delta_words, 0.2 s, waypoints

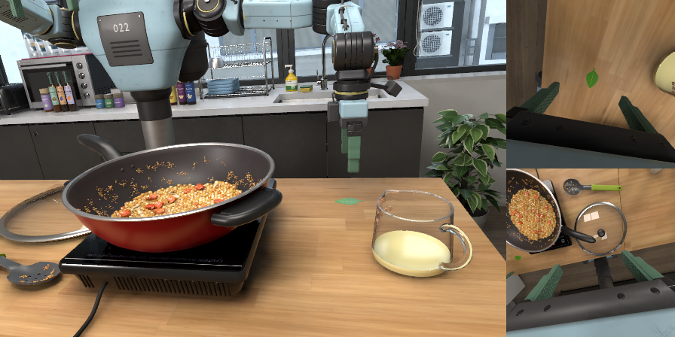R -388 -84 747, 0 100 0, -98 0 19, 110. L 181 248 715, -1 100 0, -13 0 -99, 110. Camera 349, -3 34 94, 100 8 0

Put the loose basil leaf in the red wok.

R down 1 tipaway 0 L left 3 down 12 near 2 ccw 2 tipright 1
